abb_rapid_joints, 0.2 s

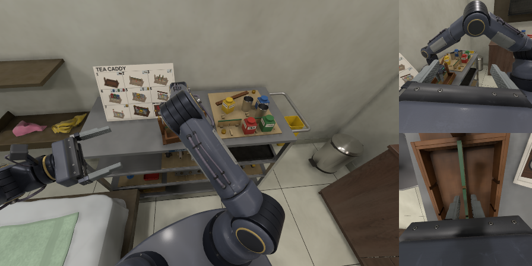R joints -28 67 -54 63 30 65 86, 613 -178 52, 0 -1 -100, 99 -16 0, 23. L joints -2 7 -18 121 68 83 38, 364 97 329, 11 -99 -7, -98 -9 -20, 110. Torso joints 522. Base. Camera 43 -29 691, 58 -25 -77, -39 -92 0
T_ROB_R: MoveAbsJ [-27.9,67.4,-53.7,63.3,30.5,65.5,85.9], vmax, fine, tool0;
T_ROB_R: g_MoveTo 22.5;
T_ROB_L: MoveAbsJ [-2.2,6.9,-17.5,121.0,67.7,83.0,37.8], vmax, fine, tool0;
T_ROB_L: g_MoveTo 110.0;
Set_torso [522.1];
Set_base [0.0,0.0,0.0];

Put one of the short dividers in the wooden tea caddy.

T_ROB_R: MoveAbsJ [-28.5,66.1,-54.2,63.1,29.8,66.9,86.2], vmax, fine, tool0;
